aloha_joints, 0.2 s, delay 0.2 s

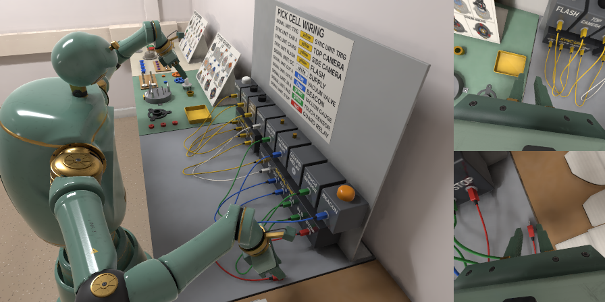R joints 85 82 -80 112 84 -72 66, 534 -448 50, 49 -8 -87, -16 -99 0, 29. L joints 88 83 -41 126 129 -120 82, 455 382 256, 50 0 -87, 0 -100 0, 22. Torso joints 227. Camera 281 -844 742, 23 78 -58, 96 -29 0
[1.545, 1.441, -0.715, 2.201, 2.256, -2.087, 1.426, 0.20, 1.481, 1.437, -1.398, 1.955, 1.459, -1.257, 1.147, 0.26, 0.227]

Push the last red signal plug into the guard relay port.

[1.545, 1.441, -0.715, 2.201, 2.256, -2.087, 1.426, 0.20, 1.420, 1.425, -1.423, 1.931, 1.379, -1.160, 1.124, 0.26, 0.227]
